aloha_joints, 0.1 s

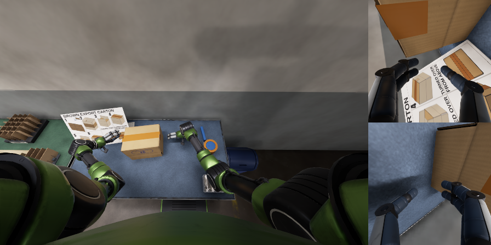R joints -26 15 68 1 -70 -72, 530 97 71, 6 72 -69, -23 69 69, 47, tips 0 -33 146, 12 31 147, -12 31 147. L joints 54 15 70 34 -80 -113, 513 487 158, 68 -66 -32, -2 43 -90, 44, tips 0 31 146, 12 -30 147, -12 -30 147. Torso joints 768. Base. Head 0 57. Camera 104 3 961, 54 0 -84, 0 -100 0
[0.938, 0.268, 1.228, 0.590, -1.395, -1.964, 0.35, 0.000, 0.031, 0.146, 0.012, -0.030, 0.147, -0.012, -0.030, 0.147, -0.454, 0.256, 1.187, 0.014, -1.219, -1.250, 0.37, 0.000, -0.033, 0.146, 0.012, 0.031, 0.147, -0.012, 0.031, 0.147, 0.768, 0.000, 0.000, 0.000, 0.000, 0.996]

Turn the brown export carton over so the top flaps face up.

[0.947, 0.277, 1.069, 0.483, -1.292, -1.963, 0.35, 0.000, 0.030, 0.146, 0.012, -0.030, 0.147, -0.012, -0.030, 0.147, -0.494, 0.315, 1.112, -0.033, -1.178, -1.422, 0.36, 0.000, -0.033, 0.146, 0.012, 0.030, 0.147, -0.012, 0.031, 0.147, 0.768, 0.000, 0.000, 0.000, 0.003, 0.996]
